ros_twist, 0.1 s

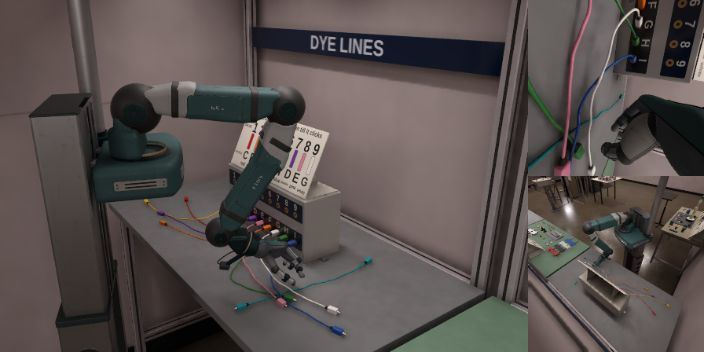R 426 -50 52, 54 -58 -62, 75 66 4, 13, tips 16 27 124, 16 67 126, 6 43 74. Base. Camera 118 -1139 737, 19 92 -34, 98 -21 -1

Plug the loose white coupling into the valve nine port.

twist: {linear: {x: 0.023, y: -0.040, z: 0.020}, angular: {x: 0.00, y: 0.00, z: -0.09}}
gripper: {position: 0.013}
thumb: {thumb_x: 0.000, thumb_y: 0.000, thumb_z: 0.000}
index: {index_x: 0.000, index_y: 0.000, index_z: 0.000}
middle: {middle_x: 0.000, middle_y: 0.000, middle_z: 0.000}
cmd_vel: {linear: {x: 0.000, y: 0.000}, angular: {z: 0.00}}
